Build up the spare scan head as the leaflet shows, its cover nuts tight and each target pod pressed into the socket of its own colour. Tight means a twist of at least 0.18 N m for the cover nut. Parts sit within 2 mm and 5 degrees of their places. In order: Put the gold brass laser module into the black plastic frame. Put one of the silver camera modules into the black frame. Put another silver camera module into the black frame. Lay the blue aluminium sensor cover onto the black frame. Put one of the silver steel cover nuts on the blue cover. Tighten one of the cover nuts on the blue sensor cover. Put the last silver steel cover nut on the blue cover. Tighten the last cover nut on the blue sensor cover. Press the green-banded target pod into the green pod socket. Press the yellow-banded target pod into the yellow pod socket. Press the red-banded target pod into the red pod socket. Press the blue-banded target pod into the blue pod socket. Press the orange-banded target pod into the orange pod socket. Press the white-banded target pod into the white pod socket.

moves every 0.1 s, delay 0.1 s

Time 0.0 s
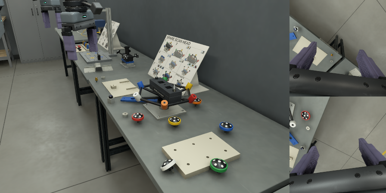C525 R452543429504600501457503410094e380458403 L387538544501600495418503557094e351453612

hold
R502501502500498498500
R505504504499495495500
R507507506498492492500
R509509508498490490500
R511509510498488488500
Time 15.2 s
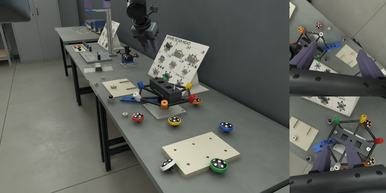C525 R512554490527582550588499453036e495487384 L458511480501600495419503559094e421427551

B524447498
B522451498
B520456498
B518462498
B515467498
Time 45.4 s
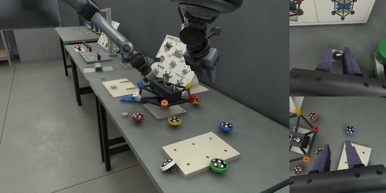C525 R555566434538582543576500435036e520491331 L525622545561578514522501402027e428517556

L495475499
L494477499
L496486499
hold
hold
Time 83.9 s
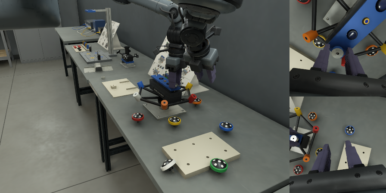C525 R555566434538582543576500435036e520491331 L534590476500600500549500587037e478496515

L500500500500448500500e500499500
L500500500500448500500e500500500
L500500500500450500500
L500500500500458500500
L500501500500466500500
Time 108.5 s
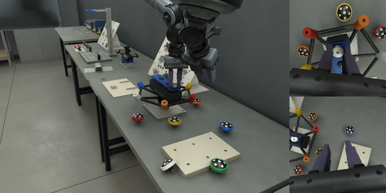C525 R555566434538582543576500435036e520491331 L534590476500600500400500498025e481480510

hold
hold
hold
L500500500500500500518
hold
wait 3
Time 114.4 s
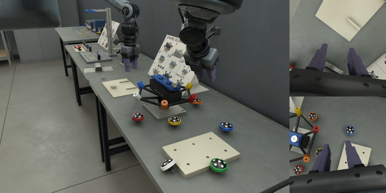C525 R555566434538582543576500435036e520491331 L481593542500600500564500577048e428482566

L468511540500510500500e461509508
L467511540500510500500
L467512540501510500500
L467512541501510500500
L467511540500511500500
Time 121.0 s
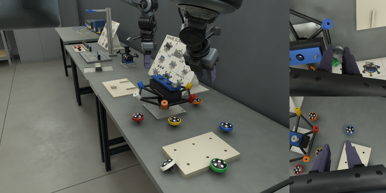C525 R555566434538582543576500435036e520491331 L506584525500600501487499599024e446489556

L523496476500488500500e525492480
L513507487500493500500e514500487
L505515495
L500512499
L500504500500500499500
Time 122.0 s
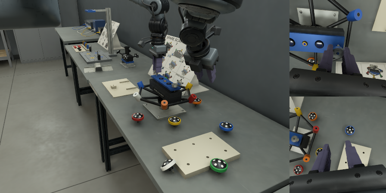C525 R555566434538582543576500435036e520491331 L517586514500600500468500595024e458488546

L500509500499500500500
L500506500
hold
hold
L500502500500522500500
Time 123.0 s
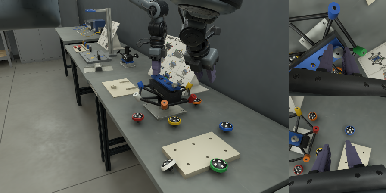C525 R555566434538582543576500435036e520491331 L516589514500600500547500588024e460486545

L500502500500553500500
L500502500499553500500e506486496
L500502499499552500500
L500502499500552500500
L500502499500552500500e503495497
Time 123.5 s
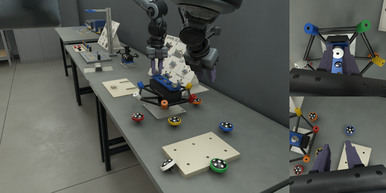C525 R555566434538582543576500435036e520491331 L516589514500600500600500509024e462478543

L500502499500552500500
L500502499500552500500e501498500
L500502499500553500500e499502503
L499502500500553500500e499501502
L499502500500552500500e499501502
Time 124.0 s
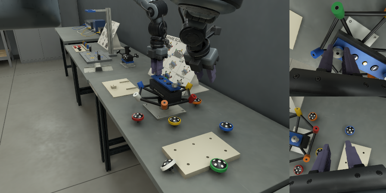C525 R555566434538582543576500435036e520491331 L516589514500600500562500422024e463476542

L499502500500552500500e500501500
L499502500500549500500e499502502
L499501500500531500500
hold
hold
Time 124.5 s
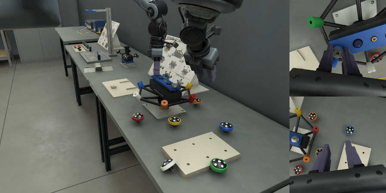C525 R555566434538582543576500435036e520491331 L516589514500600500491500400024e463476542

hold
L499502500500500500513
hold
hold
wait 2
L501499500
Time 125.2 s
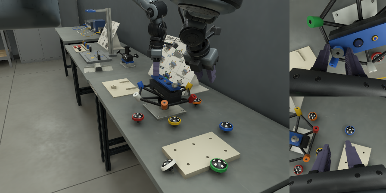C525 R555566434538582543576500435036e520491331 L516590514500600500491500400037e463477542

hold
hold
L500500500500497500500
L500500500500478500500
L499500500500457500500
L499500500500448500500
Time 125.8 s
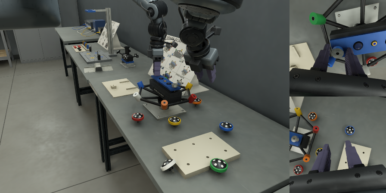C525 R555566434538582543576500435036e520491331 L516590514500600500514500401037e463478543

L500500500500447500500
L500500500500447500500e496513504
L500500500500446501500
L500500500500447501500
L500501500500447500500e497510502
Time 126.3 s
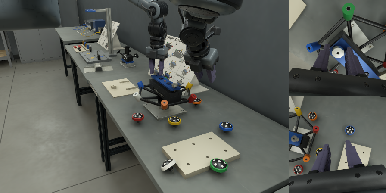C525 R555566434538582543576500435036e520491331 L516590514500600500592500461037e460485545

L500501500500447500500
L500500500500447500500
L500500500500446500500
L500500500501447500500
L500500500500447500500e498509500
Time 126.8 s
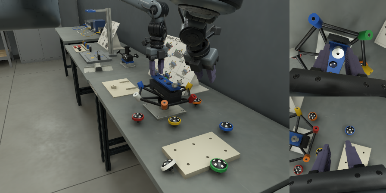C525 R555566434538582543576500435036e520491331 L516590514500600500581500558037e457492547

L500500500500447500500e499502500
L500500500500447500500e500500500
L500500500500447500500e500502500
L500500500500446500500e500501500
L500500500500446500500
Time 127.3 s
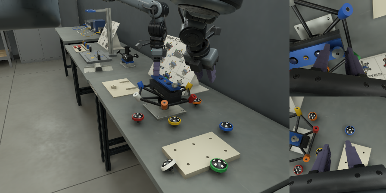C525 R555566434538582543576500435036e520491331 L516590514500600500494500600037e456495547

L500500499500447500500e498506500
L499501500500451500500
L500500500500470500500
L500500500499489500500
hold
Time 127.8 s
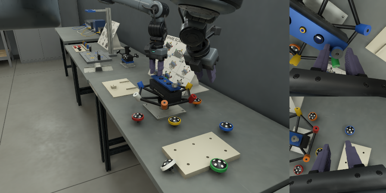C525 R555566434538582543576500435036e520491331 L516590514500600500425500566037e456498547

L500500500500500500463
L500500500
hold
hold
hold
hold
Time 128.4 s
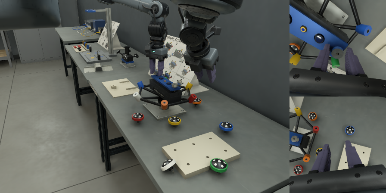C525 R555566434538582543576500435036e520491331 L516590514500600500425500566037e456498547

hold
hold
L500500500500504500500
L500500500500523500500
L500500500500543500500
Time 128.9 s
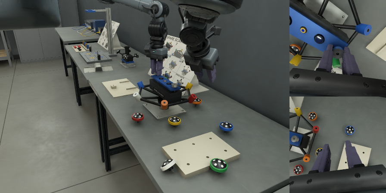C525 R555566434538582543576500435036e520491331 L516590514500600500430500571025e456498547

L500500500500552500500e505487499
L500500500500554500500
L500500500500554500500
L500500500500554500500
L500500500500553500500e505486498
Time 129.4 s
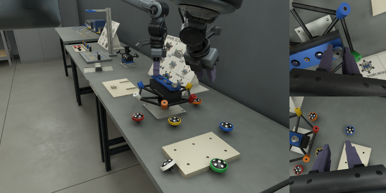C525 R555566434538582543576500435036e520491331 L516590514500600500521500598025e457492547

L500500499500554500500
L500500499500554500500
L500500499500554500500
L500500499500554500500e505486496
L499500499500554500500
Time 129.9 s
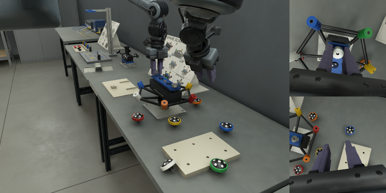C525 R555566434538582543576500435036e520491331 L516590514500600500595500532025e460486545

L499500499499553500500
L499500499499553500500
L499500499500554500500e506484494
L499500499500554500500
L499500499500554500500e502493498
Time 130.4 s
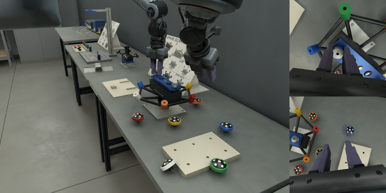C525 R555566434538582543576500435036e520491331 L516590514500600500577500436025e462478543

L499500499500554500500
L499500499500554500500e500499500
L498500499500553500500e498501503
L498500499499553500500e498502502
L498499500500554501500e499500502
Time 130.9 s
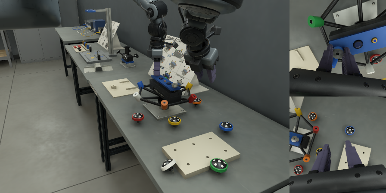C525 R555566434538582543576500435036e520491331 L516590514500600500485500401025e463476542

L498499500500554500500e498502502
L499499500500554501500
L499499500500553501500e500500501
L499499500500554500500
L499499500500554500500e499501501
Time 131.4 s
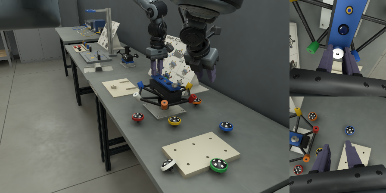C525 R555566434538582543576500435036e520491331 L516590514500600500408500462025e463476542

L499499500500550501500
L499499500500531501500
hold
hold
hold
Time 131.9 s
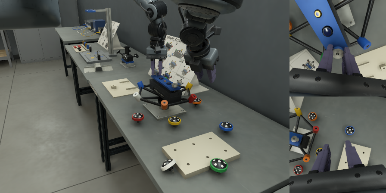C525 R555566434538582543576500435036e520491331 L516590514500600500402500520025e464475541

L499499500500500500512
hold
hold
hold
hold
hold
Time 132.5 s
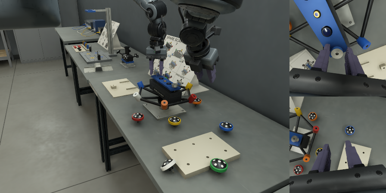C525 R555566434538582543576500435036e520491331 L516590514500600500402500520037e464475541

L501500500500487500500
L501500500500467500500
L500500501500454500500
L500500501500449500500
L500500500500449500500
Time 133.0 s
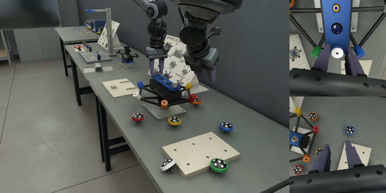C525 R555566434538582543576500435036e520491331 L516590514500600500405500469037e462478543

L500501500500449500500
L500501500500449500500
L500500500500449500500
L500500500500449500500e498510502
L500500500500449500500
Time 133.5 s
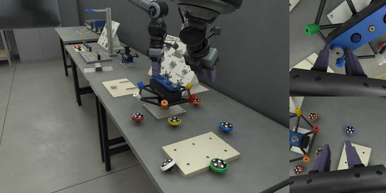C525 R555566434538582543576500435036e520491331 L516590514500600500474500404037e459486546

L500500500500450500500
L499500500500449500500
L500500500500449500500
L500500500500449501500
L500500500500449501500e499508499
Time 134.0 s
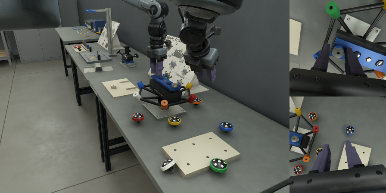C525 R555566434538582543576500435036e520491331 L516590514500600500565500424037e457492547

L500500499500449500500e499503500
L500500500501450500500e500499500
L500500500501449500500
L501499500500449500500e500499500
L500500500500449500500
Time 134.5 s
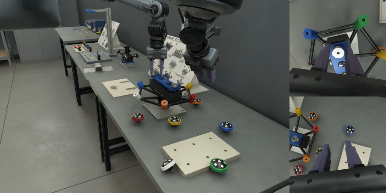C525 R555566434538582543576500435036e520491331 L516590514500600500599500512037e457495547

L500500500500449500500e502498499
L499501500500449500500
L501500500500449500500e500500500
L500501500500449500500e501496500
L500499499500449500500
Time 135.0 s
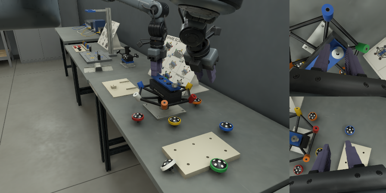C525 R555566434538582543576500435036e520491331 L516590514500600500546500589037e457495547

L500499500500450500500e500500500
L500501500500449500500
L500500500500449500500e499504500
L499500500500454500500
L500500500500463500500
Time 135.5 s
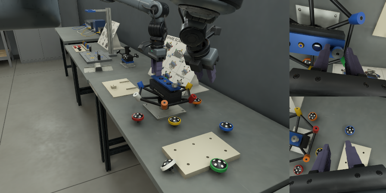C525 R555566434538582543576500435036e520491331 L516590514500600500453500588037e456496547

L500500500500468500500
L500500500500473500500e493521499
L500500501500484500500
hold
hold
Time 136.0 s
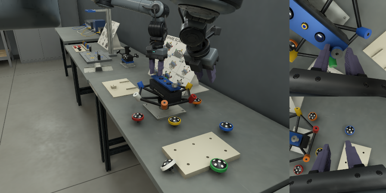C525 R555566434538582543576500435036e520491331 L516590514500600500418500558037e454503546

L500500500500500500463
hold
hold
hold
hold
hold
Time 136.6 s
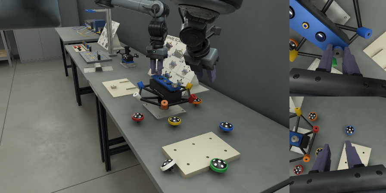C525 R555566434538582543576500435036e520491331 L516590514500600500418500557025e454503546

L500500500500505500500
L500500500500524500500e504487501
L500500500500543500500e508475501
L500500500500550500500
L500500500500551500500
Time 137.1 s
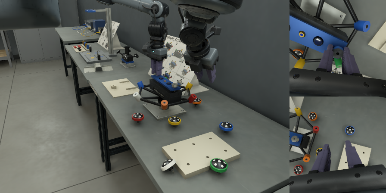C525 R555566434538582543576500435036e520491331 L516590514500600500443500582024e456497547

L500500500500552500500e504488499
L500500500500551500500
L500500500500551500500
L500500500500551500500
L500500499500552500500e504487498
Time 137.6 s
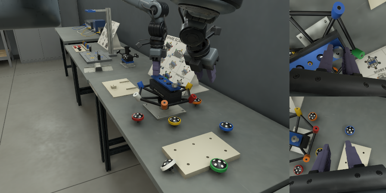C525 R555566434538582543576500435036e520491331 L516590514500600500536500593024e458491546

L500500499500552500500
L500500499500551500500
L500500499500551500500
L499500499500551500500
L499500499500551500500
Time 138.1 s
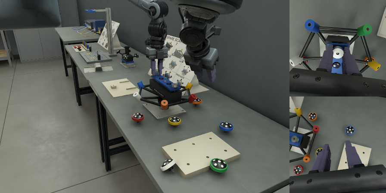C525 R555566434538582543576500435036e520491331 L516590514500600500598500522024e460485545

L499500499500552500500
L499500499500551500500
L499500499500551500500e505486494
L499500499500552500500
L499500499500551500500e503493496
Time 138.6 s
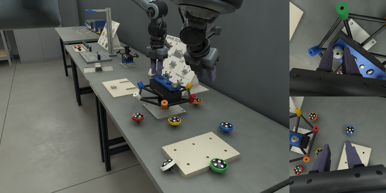C525 R555566434538582543576500435036e520491331 L516590514500600500572500431024e462479543

L498500499500551500500
L498500499500551500500e501497498
L498500499500552501500e500502500
L498499500500551501500e500501500
L498499500500551501500e500498501
